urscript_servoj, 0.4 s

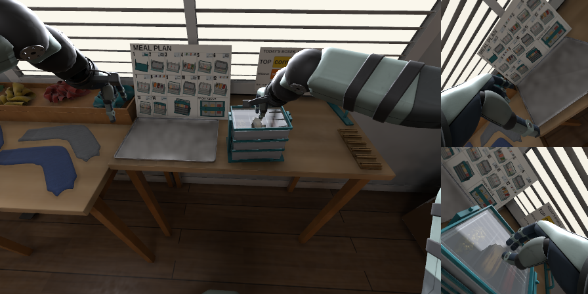R joints 133 19 58 86 54 -1 -27, 623 -100 169, 15 1 -99, 98 9 15, 12, tips 12 27 104, 19 51 105, 5 52 105, -8 34 56. L joints 158 37 37 93 59 -20 -35, 542 297 232, -1 1 -100, -100 -10 0, 58, tips 13 9 103, 13 -87 104, 5 -36 62, -8 -34 55. Torso joints 639. Base. Head 3 46. Camera 135 5 513, 69 3 -72, 5 -100 0
servoj([2.3138, 0.3389, 1.0159, 1.4936, 0.9388, -0.0174, -0.4704]) # right
rq_move(217) # right
set_thumb([0.012, 0.027, 0.104]) # right
set_index([0.019, 0.051, 0.105]) # right
set_middle([0.005, 0.052, 0.105]) # right
set_ring([-0.008, 0.034, 0.056]) # right
servoj([2.7513, 0.6403, 0.6516, 1.6188, 1.0297, -0.3577, -0.6176]) # left
rq_move(73) # left
set_thumb([0.013, 0.009, 0.103]) # left
set_index([0.013, -0.087, 0.104]) # left
set_middle([0.005, -0.036, 0.062]) # left
set_ring([-0.008, -0.034, 0.055]) # left
set_torso([0.639])
set_base([0.000, 0.000, 0.0000])
set_head([0.0455, 0.7993])

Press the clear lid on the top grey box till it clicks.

servoj([2.2947, 0.3418, 1.0071, 1.5064, 0.9231, 0.0058, -0.4640]) # right
rq_move(218) # right
set_thumb([0.012, 0.026, 0.104]) # right
set_middle([0.005, 0.051, 0.105]) # right
servoj([2.7478, 0.6385, 0.6514, 1.6148, 1.0283, -0.3585, -0.6186]) # left
rq_move(72) # left
set_base([0.000, 0.000, -0.0003])
